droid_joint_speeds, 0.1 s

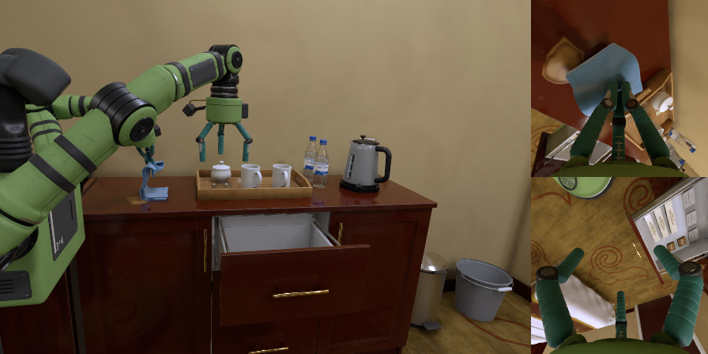R joints 136 -15 -119 32 -32 109 -135, 468 59 482, 0 0 -100, 0 100 0, 102. L joints 49 134 -37 123 95 -85 6, 245 562 364, 12 47 -87, -6 88 47, 7. Torso joints 520. Camera 384 -742 659, 23 94 -26, 97 -22 5

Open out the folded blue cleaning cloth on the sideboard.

[-0.01, -0.02, 0.00, -0.04, 0.00, 0.02, -0.01, 0.00, 0.57, 0.01, 0.28, -0.19, 0.16, -0.49, -0.30, 0.95, -0.001]
